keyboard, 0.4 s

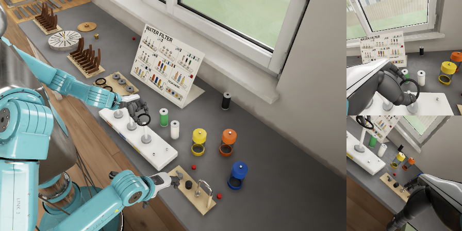R -45 793 387, 0 100 0, 77 0 64, 96, tips 15 -12 123, 21 106 124, 4 106 125. L -121 760 707, 47 87 -18, -35 0 -94, 31, tips 15 -13 125, 15 -73 125, 6 -45 63. Base. Camera 948, 0 73 68, 100 0 0

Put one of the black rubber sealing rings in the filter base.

L> a1 f22 s3 x15
